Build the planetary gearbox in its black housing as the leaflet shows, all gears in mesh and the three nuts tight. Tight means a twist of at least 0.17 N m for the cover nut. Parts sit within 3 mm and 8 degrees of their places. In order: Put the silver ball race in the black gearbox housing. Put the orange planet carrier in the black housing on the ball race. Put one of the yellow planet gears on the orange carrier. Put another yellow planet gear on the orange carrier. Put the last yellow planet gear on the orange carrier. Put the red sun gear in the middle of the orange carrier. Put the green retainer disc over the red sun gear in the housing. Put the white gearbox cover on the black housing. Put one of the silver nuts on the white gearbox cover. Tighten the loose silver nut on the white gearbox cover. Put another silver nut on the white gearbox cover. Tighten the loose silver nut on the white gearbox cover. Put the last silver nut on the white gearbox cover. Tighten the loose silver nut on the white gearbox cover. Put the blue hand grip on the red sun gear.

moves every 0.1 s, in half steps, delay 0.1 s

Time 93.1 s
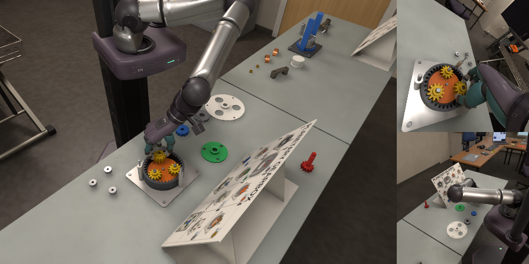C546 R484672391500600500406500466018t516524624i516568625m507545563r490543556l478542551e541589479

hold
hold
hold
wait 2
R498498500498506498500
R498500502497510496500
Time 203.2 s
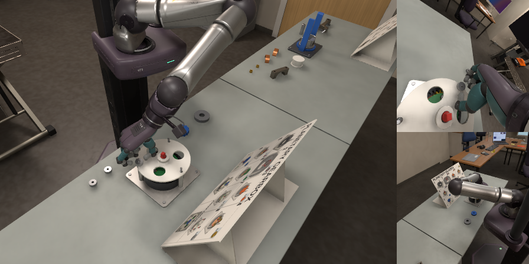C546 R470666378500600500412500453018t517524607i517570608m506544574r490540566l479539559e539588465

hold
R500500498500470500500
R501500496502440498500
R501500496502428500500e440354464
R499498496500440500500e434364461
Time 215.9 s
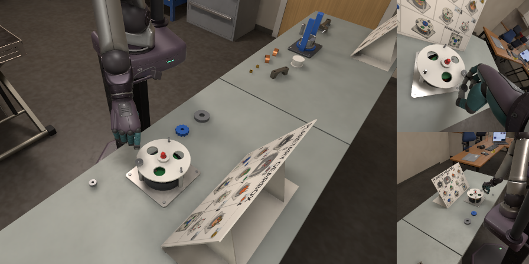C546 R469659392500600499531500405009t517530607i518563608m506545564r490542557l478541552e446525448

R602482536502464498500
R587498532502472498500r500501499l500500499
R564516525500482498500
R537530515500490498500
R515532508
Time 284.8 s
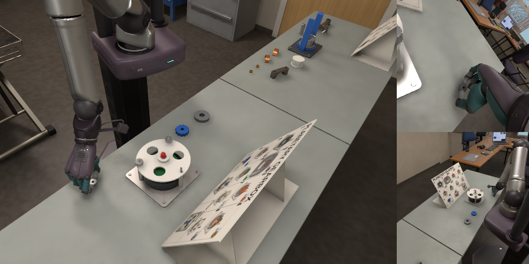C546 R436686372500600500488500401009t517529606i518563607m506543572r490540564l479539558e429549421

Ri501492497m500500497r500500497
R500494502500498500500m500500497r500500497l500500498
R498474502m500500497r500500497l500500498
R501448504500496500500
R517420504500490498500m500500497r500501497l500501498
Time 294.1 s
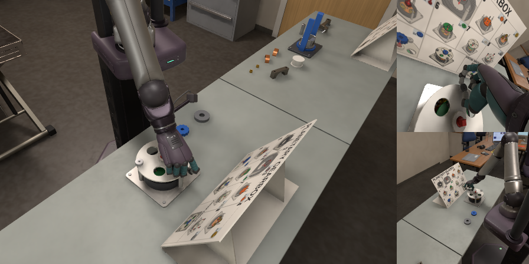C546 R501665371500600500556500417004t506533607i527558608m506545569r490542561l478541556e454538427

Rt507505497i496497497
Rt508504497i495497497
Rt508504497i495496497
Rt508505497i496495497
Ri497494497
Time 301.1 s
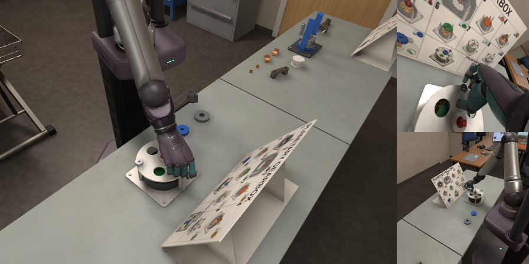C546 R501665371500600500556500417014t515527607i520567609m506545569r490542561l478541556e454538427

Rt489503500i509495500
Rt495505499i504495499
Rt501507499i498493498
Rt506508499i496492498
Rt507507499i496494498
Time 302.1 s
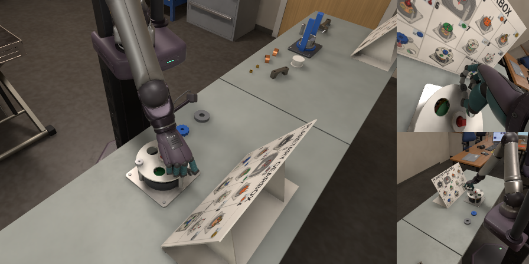C546 R501665371500600500556500417005t508532608i526560609m506545569r490542561l478541556e454538427

Rt508505496i495496497
Rt508505496i496495497
Ri497494497
Rt503499499i498500500
Rt502498499i499502500
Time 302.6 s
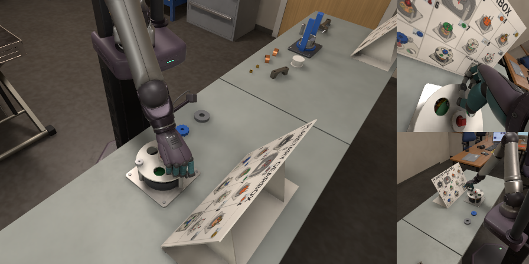C546 R501665371500600500556500417008t516531607i518563609m506545569r490542561l478541556e454538427

Rt501497499i500505500
Rt499498499i502504500
Rt494500500i506501500
Rt490502500i510497500
Rt488503500i510495500
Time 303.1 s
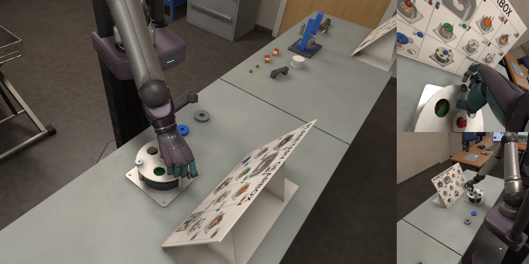C546 R501665371500600500556500417014t513527607i522567609m506545569r490542561l478541556e455538427

Rt493504499i506495499
Rt499506499i501494499
Rt504508499i496493498
Rt505509499i495493498
Rt506506499
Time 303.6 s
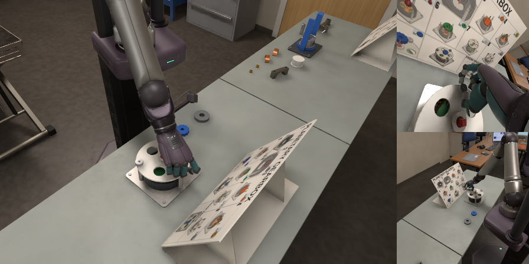C546 R501665371500600500556500417004t505533607i528558608m506545569r490542561l478541556e454538427

Rt506505498i497496498
Rt507505498i496497498
Rt507505497
Rt508504497i495497498
Rt508505496i495496497
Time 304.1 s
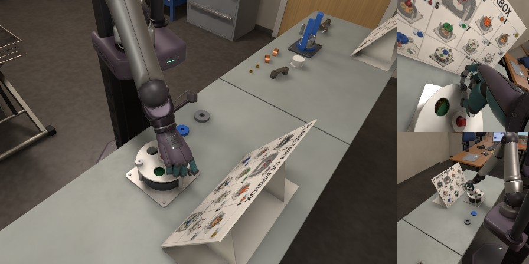C546 R501665371500600500556500417006t509532608i525561609m506545569r490542561l478541556e454538427

Rt508505496i495495497
Ri496494497
R502500500t505505497
Rt501499499i499501499
Rt501498499i500504500
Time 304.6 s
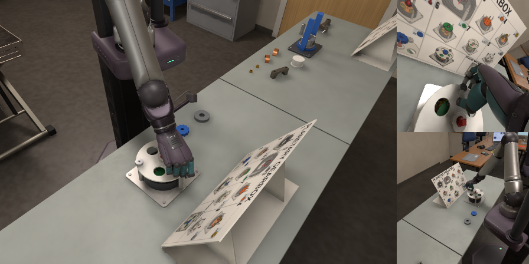C546 R501665371500600500556500417009t517530607i518563609m506545569r490542561l478541556e454538427

Rt500498499i501505500
Rt496499499i504503500
Rt491501500i509499500
Rt488502500i511496500
Rt490504500i508495500
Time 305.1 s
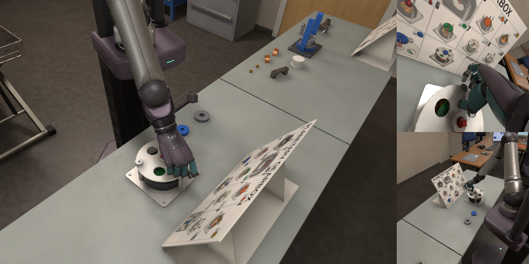C546 R501665371500600500556500417013t511528607i525566609m506545569r490542561l478541556e455538427

Rt497505499i503494499
Rt502507499i497493499
Rt505508498i495492498
Rt506507499
Ri497496498
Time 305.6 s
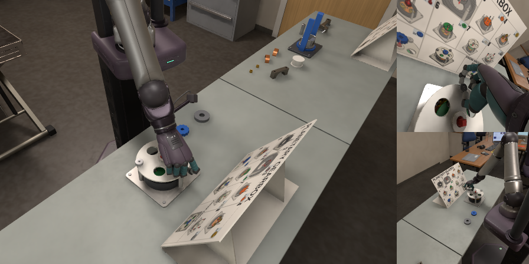C546 R501665371500600500556500417004t505533607i527558608m506545569r490542561l478541556e454538427

Rt507505498
Rt507505497i496497497
Rt508505497i495497497
Rt508504497i494496497
Rt508504496i495495497
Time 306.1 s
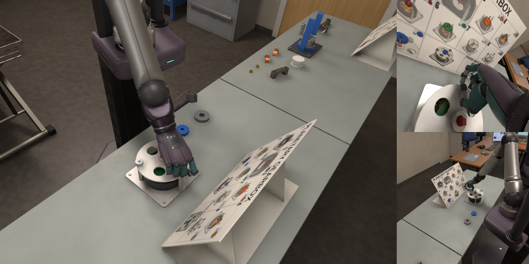C546 R501665371500600500556500417006t510532608i524562609m506545569r490542561l478541556e454538427

Rt507505496i496494497
Rt506505496i498494497
Rt502499499i498500499
Rt501498499i500503500
Rt500497499i500504500
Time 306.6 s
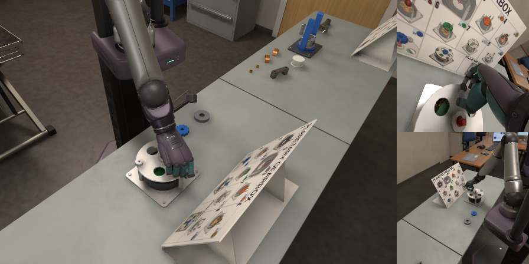C546 R501665371500600500556500417010t517530607i518563608m506545569r490542561l478541556e454538427

Rt498498499i503503500
Rt493500500i507501500
Rt489502500i510497500
Rt489504500i510495500
Rt494505499i505495499
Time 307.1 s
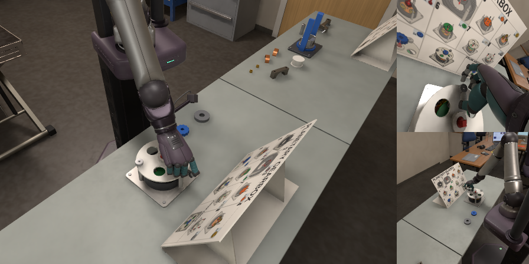C546 R501665371500600500556500417012t508528607i527565609m506545569r490542561l478541556e455538427

Rt500506499i500494498
Rt505508499i496493498
Rt506508498i496493498
Rt506506499i497496499
Rt506505498i496496498
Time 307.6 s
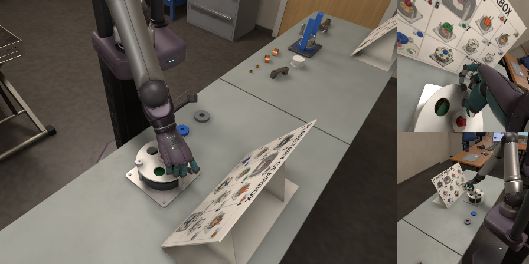C546 R501665371500600500556500417003t506533607i528558608m506545569r490542561l478541556e454538427

Rt507504498i496497498
Rt507504498i495497498
Rt508504497i495496498
Rt508504497i495496498
Rt508505496i496495497
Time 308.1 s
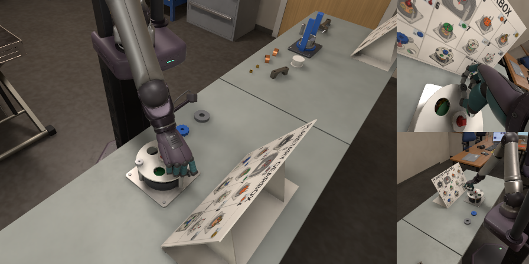C546 R501665371500600500556500417007t511532608i523562609m506545569r490542561l478541556e454538427

Rt507505496i497494497
hold
Rt502498499i499502499
Rt501497499i500504499
Rt499497499i501504500
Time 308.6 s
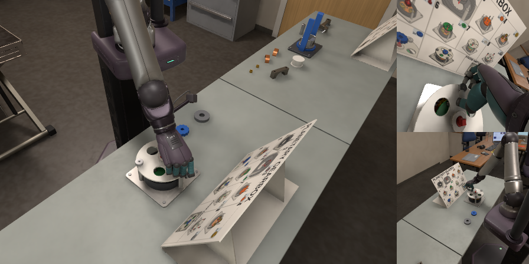C546 R501665371500600500556500417010t517529607i518564608m506545569r490542561l478541556e454538427

Rt495499499i505502500
Rt490501500i509499500
Rt488503500i511496500
Rt492504500i507495500
Rt498506500i502494500
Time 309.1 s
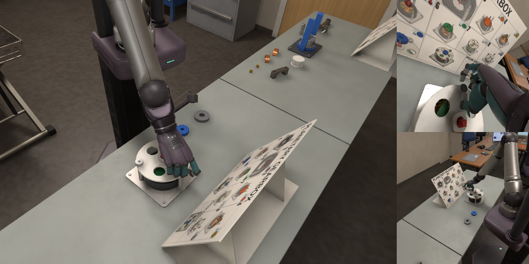C546 R501665371500600500556500417011t506529606i529564608m506545569r490542561l478541556e455538427

Rt503507499i497493498
Rt505509499i495492498
Rt506506498i496495498
Rt506505498
Rt507505498i496497498
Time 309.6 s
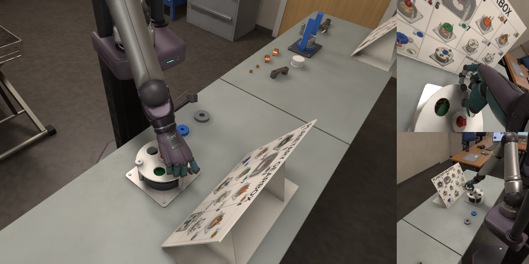C546 R501665371500600500556500417004t506533607i527558608m506545569r490542561l478541556e454538427

Rt507505498
Rt508504497i495497497
Rt508504497i495496497
Rt508504496i495495497
Rt507505496i496494497
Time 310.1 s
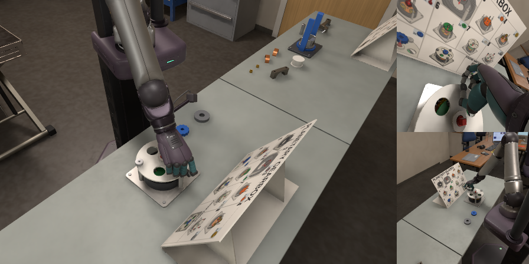C546 R501665372500600500556500417007t513532608i522563609m506545569r490542561l478541556e454538427

Rt505505497
R502500500t501499499i498500500
Rt501498499i500504500
Rt500497499
Rt497499499i503503499
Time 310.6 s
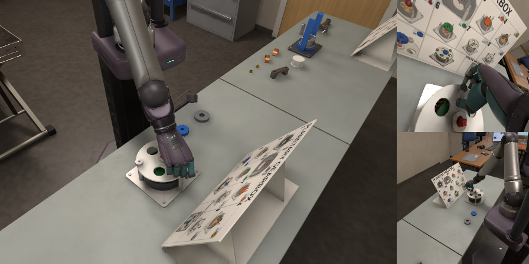C546 R501665371500600500556500417011t517529607i518565609m506545569r490542561l478541556e454538427

Rt492500500i508500500
Rt488502500i510497500
Rt489503500i509496500
Rt495505499i504495499
Rt501507499i499493499
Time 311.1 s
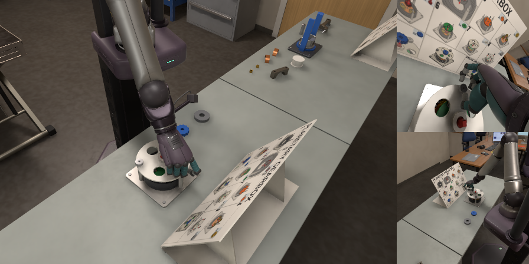C546 R501665371500600500556500417010t504530607i530563608m506545569r490542561l478541556e455538427

Rt505508499i495492498
Rt507507499
hold
Rt506505498i497496498
Rt507505498i496496498
